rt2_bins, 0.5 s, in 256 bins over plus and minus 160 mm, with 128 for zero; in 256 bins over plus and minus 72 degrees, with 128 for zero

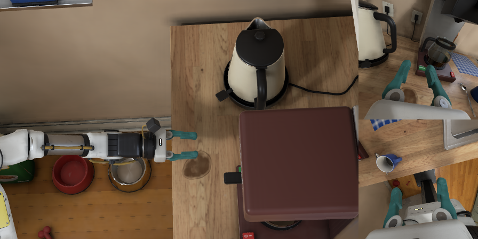R 464 8 234, 0 0 -100, 0 -100 0, 72. L 442 503 111, 99 1 -16, 1 -100 0, 31. Camera 504 64 1439, -6 36 -93, 100 -2 -8

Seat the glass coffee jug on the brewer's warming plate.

0 128 128 128 128 128 128 0 110 139 139 128 128 127 146
